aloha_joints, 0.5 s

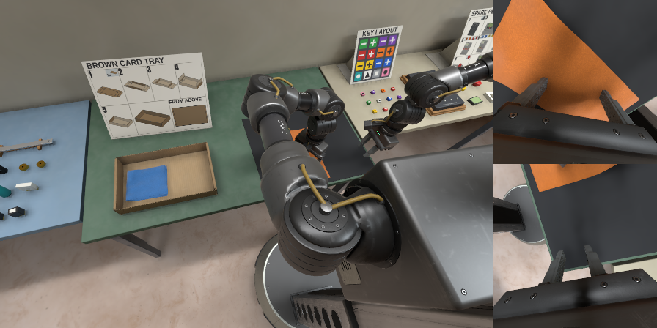R joints 92 31 -123 121 -51 -13 78, 406 -182 863, -1 18 -98, 100 8 0, 38. L joints 76 3 -108 88 -71 -14 119, 447 30 797, 0 0 -100, -83 -56 0, 100. Torso joints 779. Base. Camera 13 389 1606, 47 -12 -88, -17 -98 4
[1.320, 0.052, -1.882, 1.542, -1.237, -0.242, 2.079, 0.91, 1.606, 0.549, -2.151, 2.110, -0.882, -0.221, 1.367, 0.34, 0.779, 0.000, 0.000, 0.000]

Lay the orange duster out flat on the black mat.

[1.378, 0.063, -1.905, 1.634, -1.235, -0.215, 2.118, 0.84, 1.569, 0.484, -2.130, 2.137, -0.876, -0.280, 1.445, 0.34, 0.779, 0.000, 0.000, 0.000]
